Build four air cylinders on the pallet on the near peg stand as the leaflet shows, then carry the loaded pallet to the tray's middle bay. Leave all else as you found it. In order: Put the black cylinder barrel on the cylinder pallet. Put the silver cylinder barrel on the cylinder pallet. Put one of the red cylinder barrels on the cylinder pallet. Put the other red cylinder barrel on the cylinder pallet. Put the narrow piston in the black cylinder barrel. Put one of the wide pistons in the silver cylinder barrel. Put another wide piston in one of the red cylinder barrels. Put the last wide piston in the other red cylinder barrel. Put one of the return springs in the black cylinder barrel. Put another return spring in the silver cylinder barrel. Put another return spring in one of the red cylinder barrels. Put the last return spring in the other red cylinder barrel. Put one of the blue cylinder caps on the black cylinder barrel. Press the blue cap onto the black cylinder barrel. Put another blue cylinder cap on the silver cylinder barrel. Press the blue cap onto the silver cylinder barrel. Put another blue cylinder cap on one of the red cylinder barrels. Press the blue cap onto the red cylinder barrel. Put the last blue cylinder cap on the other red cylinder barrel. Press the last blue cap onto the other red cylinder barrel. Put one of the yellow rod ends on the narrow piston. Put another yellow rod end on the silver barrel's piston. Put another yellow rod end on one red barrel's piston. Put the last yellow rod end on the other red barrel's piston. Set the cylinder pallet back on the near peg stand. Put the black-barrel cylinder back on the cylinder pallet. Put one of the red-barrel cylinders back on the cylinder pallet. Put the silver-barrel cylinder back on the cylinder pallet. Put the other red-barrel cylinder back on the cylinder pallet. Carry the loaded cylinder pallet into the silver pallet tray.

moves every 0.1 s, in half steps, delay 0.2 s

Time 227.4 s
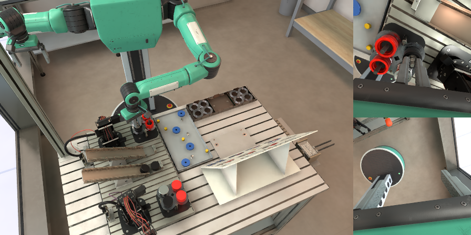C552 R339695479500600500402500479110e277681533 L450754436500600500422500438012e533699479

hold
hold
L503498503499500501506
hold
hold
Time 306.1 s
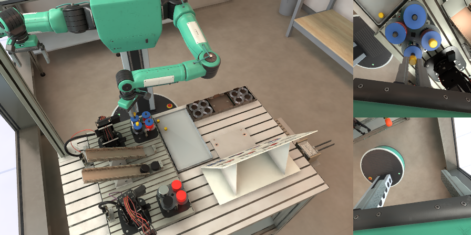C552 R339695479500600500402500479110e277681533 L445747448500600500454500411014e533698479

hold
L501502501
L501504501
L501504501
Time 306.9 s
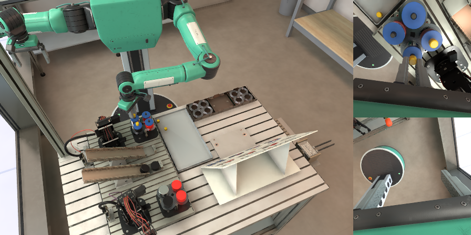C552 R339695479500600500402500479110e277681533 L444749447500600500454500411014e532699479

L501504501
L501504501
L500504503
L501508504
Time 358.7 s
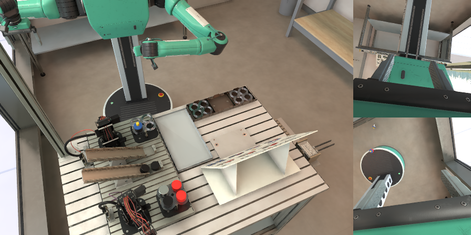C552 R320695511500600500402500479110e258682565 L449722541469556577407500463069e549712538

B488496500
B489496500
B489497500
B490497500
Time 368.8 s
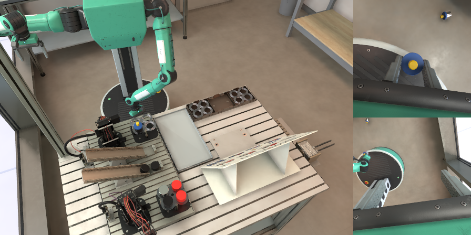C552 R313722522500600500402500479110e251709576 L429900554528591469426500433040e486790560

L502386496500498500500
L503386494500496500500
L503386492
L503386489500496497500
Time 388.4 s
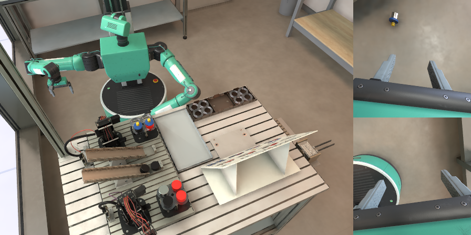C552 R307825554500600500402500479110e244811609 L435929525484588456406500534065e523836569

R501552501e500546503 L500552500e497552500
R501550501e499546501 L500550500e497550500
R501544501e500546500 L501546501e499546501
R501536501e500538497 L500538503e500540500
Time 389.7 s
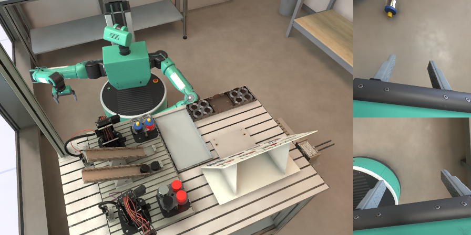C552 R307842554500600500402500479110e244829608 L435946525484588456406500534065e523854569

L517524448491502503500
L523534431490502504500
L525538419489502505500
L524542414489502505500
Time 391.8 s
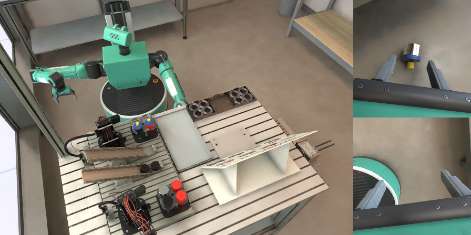C552 R307842554500600500402500479110e244829608 L443976480477579443407500537061e500871564

L495518486
L499508490
L499502496
hold
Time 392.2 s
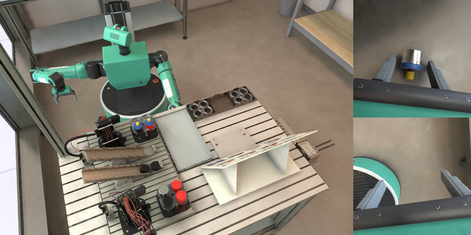C552 R307842554500600500402500479110e244829608 L442981475477579443407500537061e493874562

hold
L500498500500500500468
hold
hold
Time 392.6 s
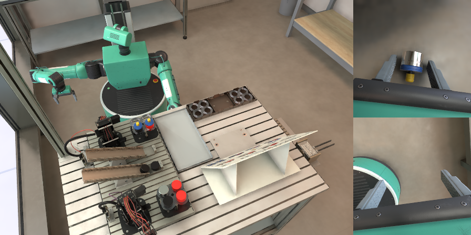C552 R307842554500600500402500479110e244829608 L441981475477579443407500537061e492874562

hold
hold
hold
L501490504
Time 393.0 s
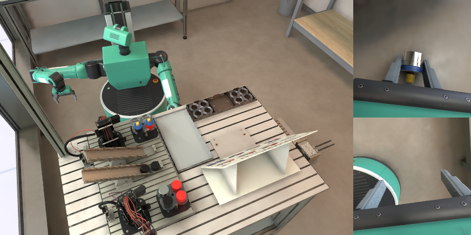C552 R307842554500600500402500479110e244829608 L441981475477579443407500537039e492874562

L504478510
L505460520501498501500
L506444527503494503500
L506432541507486507500
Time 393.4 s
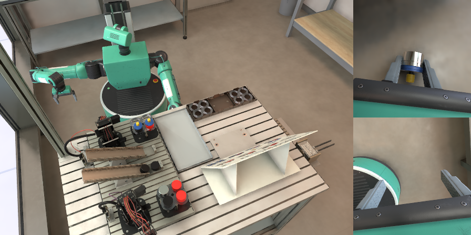C552 R307842554500600500402500479110e244829608 L442978476478579443407500536039e498871563

L504430551511478512500e566462512
L503434550512474513500
L500440547515472513500
L499448542515470513500
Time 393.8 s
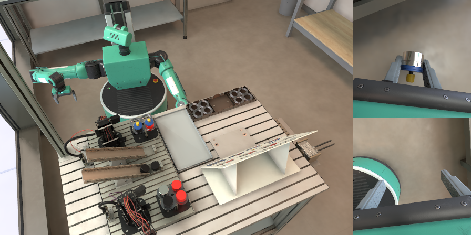C552 R307842554500600500402500479110e244829608 L443964486480581445403492524039e512864566

L495452538515470513500
L496456537515472513500
L496458534517472515500
L495460532517470515500
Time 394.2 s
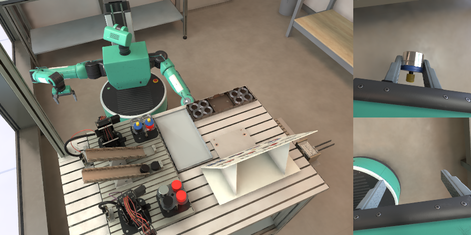C552 R307842554500600500402500479110e244829608 L442953494483585450402481501039e519860568

L493462531515470513500
L493462531515470513500
L493464531515472513500
L494464528515472513500
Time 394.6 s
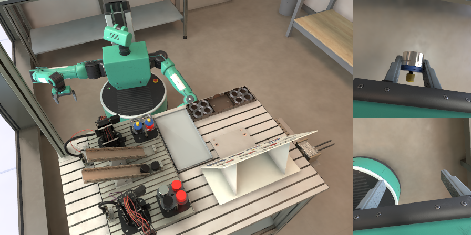C552 R307842554500600500402500479110e244829608 L441945501485589456407473477039e523858570

L492466527514472512500
L492472524512476510500
L494478520511482509500
L497484511505488506500
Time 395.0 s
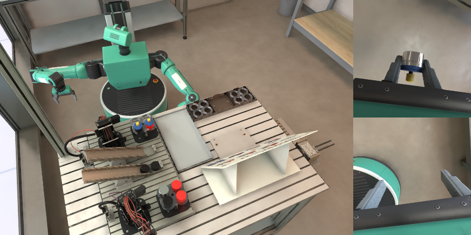C552 R307842554500600500402500479110e244829608 L440938507485592463417468455039e525857571

L498488507503492503500
hold
hold
hold
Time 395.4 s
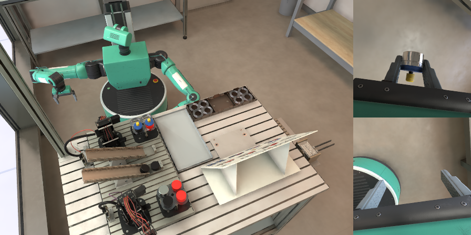C552 R307842554500600500402500479110e244829608 L439935510484593466422467447039e525857572

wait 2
R501494501 L500494500e500490497
R501484501e500486500 L500484500e500482497
R501474501e500474500 L500474500e500476500
R501466501e500466500 L501466501e499468501
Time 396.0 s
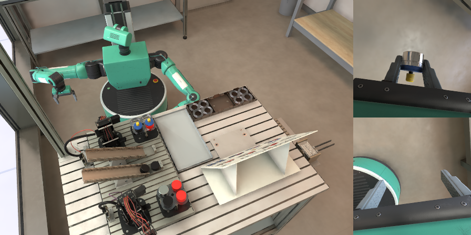C552 R307842554500600500402500479110e244829608 L439935510484593466422467447039e525856572

R501458501e500458500 L501460501e500460500
R500450503e500454497 L500450500e501456499
R500450503e500452497 L500448500e501458499
R501454501e500456497 L500454500e500460500
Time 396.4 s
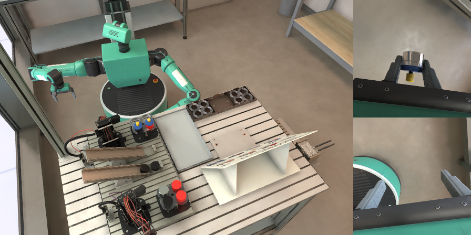C552 R307834554500600500402500479110e244819608 L439927510484593466422467447039e526847571

R501458501e500458497 L500460503e500460500
R501458501e500458497 L499458501e500460500
R501460501e501460499 L500460500e500462500
R501462501e501462499 L500462500e500464500
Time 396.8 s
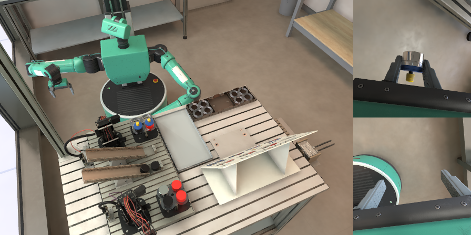C552 R307824554500600500402500479110e244810608 L439917510484593466422467447039e526838571

R501462501e501464499 L501462501e500464500
R501460501e500462497 L501460501e500462500
R501460501e501462499 L501460501e500462500
R500460503e500462500 L500462500e500464500
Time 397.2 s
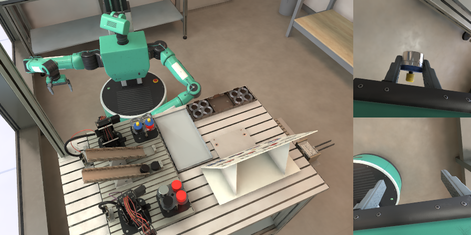C552 R307816554500600500402500479110e244802608 L439909510484593466422467447039e526830571

R500460503e500462500 L500462500e500464500
R501460501e500462497 L500460500e500464500
R501464501e500466497 L500462500e499466501
R501458501e500460497 L501458501e500460500
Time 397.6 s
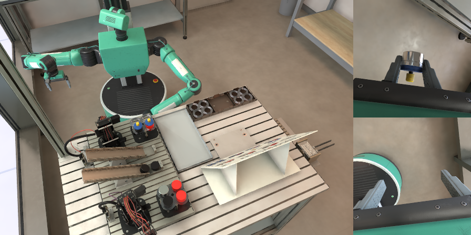C552 R307808554500600500402500479110e244794608 L439901510484593466422467447039e526822571

R501456501e501458499 L501458501e500460500
R501462501e500462497 L501460501e500462500
R501462501e501462499 L500462500e500462500
R500460503e500460500 L499460501e499462499
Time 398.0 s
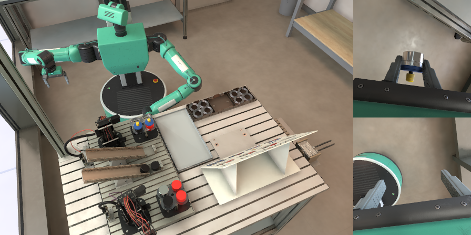C552 R307799554500600500402500479110e244785608 L439892510484593466422467447039e526813572

R500460503e500460497 L500460503e500462500
R501460501e500462497 L501460501e500462500
R501460501e500462497 L501460501e500462500
R501460501e500462497 L500460500e500462500
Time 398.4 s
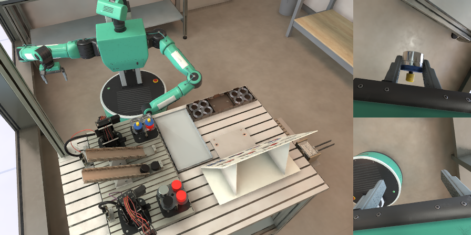C552 R307791554500600500402500479110e244777608 L439884510484593466422467447039e526805571

R501458501e500460497 L500460500e500462500
R501462501e500464497 L500464500e499464501
R501472501e500468500 L501470501e497466500
R501482501e500478500 L501480501e499478501
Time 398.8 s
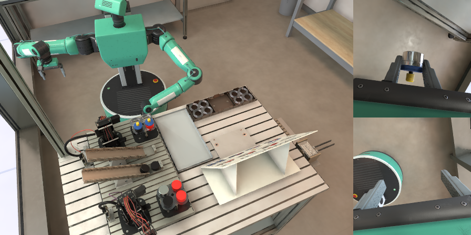C552 R307783554500600500402500479110e244769608 L439876510484593466422467447039e526797571

R500490503 Le499494501
hold
hold
hold
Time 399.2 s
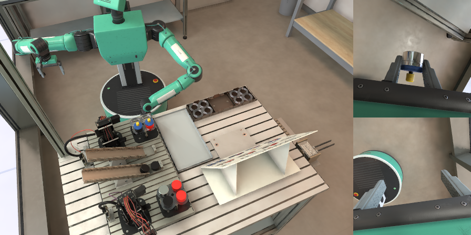C552 R306780554500600500402500479110e244766609 L439873510484593466422467447039e525794572

hold
L499486501500496503500
L496472504500492506500
R503498503 L493452507498488510500
L488434508500482514500
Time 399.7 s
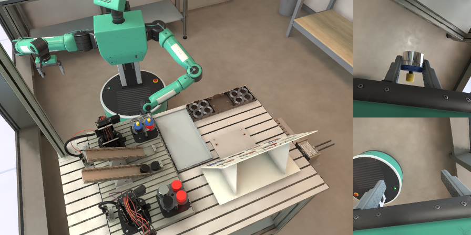C552 R306780554500600500402500479110e244766609 L439872510484593466423467446039e526794572

L484416509500476517500
L484406509499470520500
L486402508498470521500
L489402505498470521500e514474503
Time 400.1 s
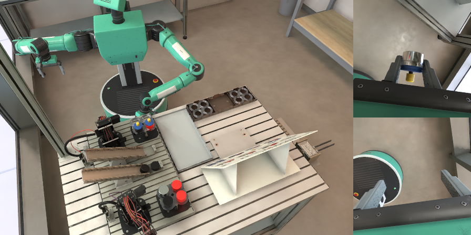C552 R307780554500600500402500479110e244766609 L436856511479590462437458435039e530790574

L490404504499470523500e510474502
L490406501499470523500e510476502
L492408500499470520500
L493408498499470520500
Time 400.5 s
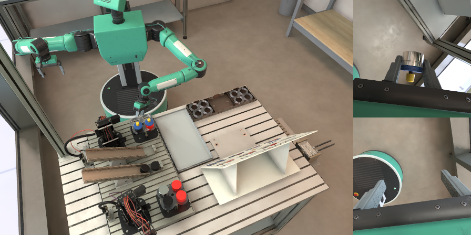C552 R307780554500600500402500479110e244766609 L433836512474586456461449423039e533785575

L494408497498470521500
L496410496498470521500
L496410493498470521500
L495412491498470521500
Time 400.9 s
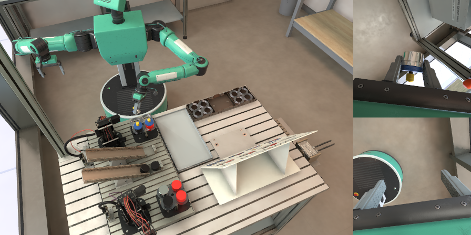C552 R307780554500600500402500479110e244766609 L432816512472582449487445418039e533780574

L498414489498468521500
L499416487498468521500
L500416486498470521500
L502418484498470521500
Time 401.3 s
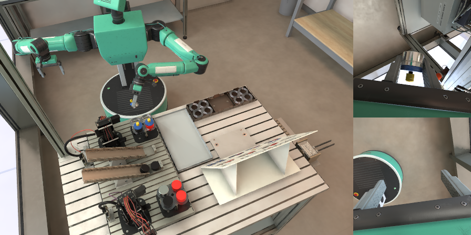C552 R307780554500600500402500479110e244766609 L431797509472576442515444419039e531775572

L502418482499470520500e486466485
L502420479499470520500
L505420476498470521500
L508424473498470521500
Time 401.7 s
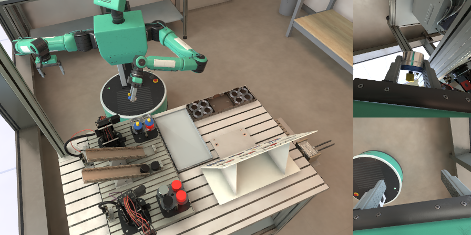C552 R307780554500600500402500479110e244766609 L431780505474572435542448425039e528769568

L507424469498470521500
L508426468498468521500
L508428465498468521500
L511430462498470521500
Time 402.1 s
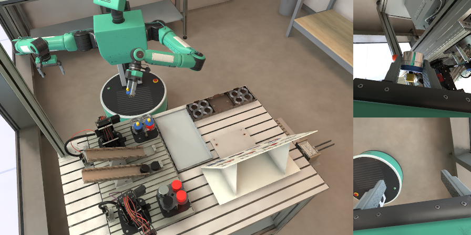C552 R307780554500600500402500479110e244766609 L432764499479568430565456438039e524763565

L513432458498470521500
L513434452498468521500
L514438445497468520500
L516444441497470520500
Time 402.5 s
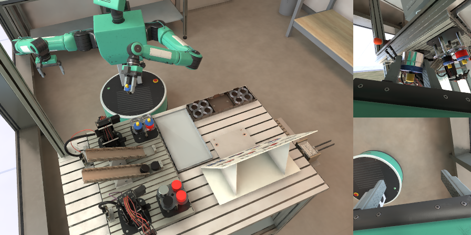C552 R307780554500600500402500479110e244766609 L434751491484565425582466453039e520758562

L520448434498470521500
L522452427498470521500
L524460417497470520500
L525472407497470520500
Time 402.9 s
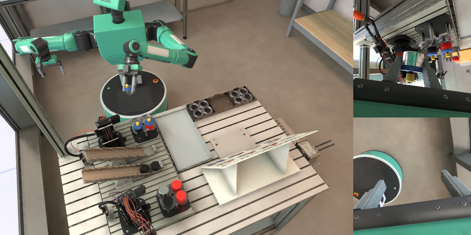C552 R307780554500600500402500479110e244766609 L438738475493562422595481477039e510751558

L527490403498474518500
L525508405497478514500
L522524421495484510500
L517532442497492506500
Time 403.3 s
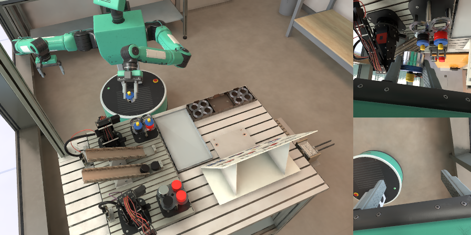C552 R307780554500600500402500479110e244766609 L442733458500561421600494495039e502748554

L511530468498496504500
L505524487
L503512500
hold
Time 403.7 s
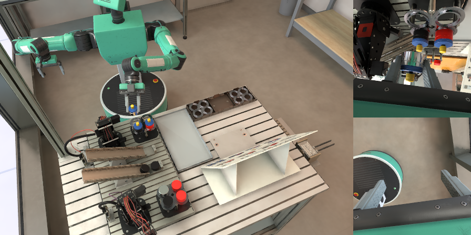C552 R307780554500600500402500479110e244766609 L446740444503560420600500504039e496751552

hold
hold
L500518503
L500536503
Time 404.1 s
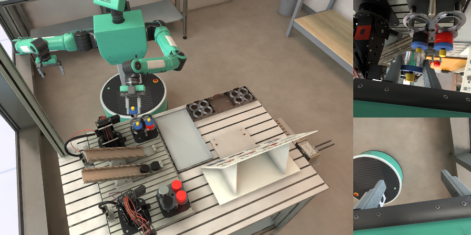C552 R307780554500600500402500479110e244766609 L446741444503560420600500504039e497751552

L503548503501498501500
L501544504
L500536506
L501520504
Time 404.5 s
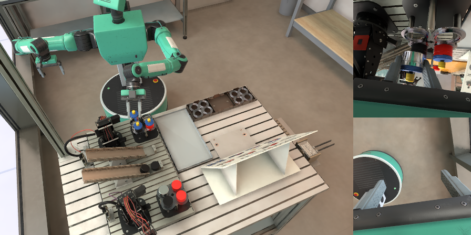C552 R307780554500600500402500479110e244766609 L446751444503561421600500504039e499757552

L501508504
hold
L501498501
hold
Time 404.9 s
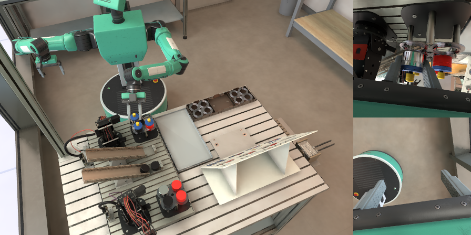C552 R307780554500600500402500479110e244766609 L446754444503561421600500504039e500759552

hold
L503502503
L503506503
L501510501
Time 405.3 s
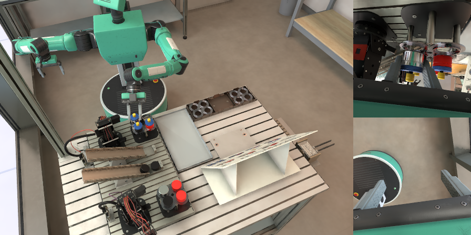C552 R307780554500600500402500479110e244766609 L446754444503561421600500504039e500759552

L500508503
L500506503
hold
L501502501
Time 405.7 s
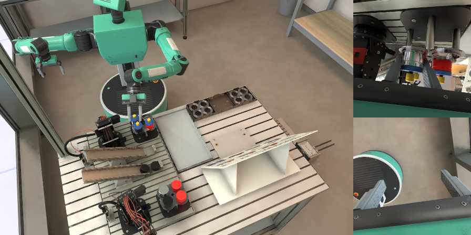C552 R307780554500600500402500479110e244766609 L446756444503561421600500504039e500760553

L501502501
L503502503
L501504504
L501498501
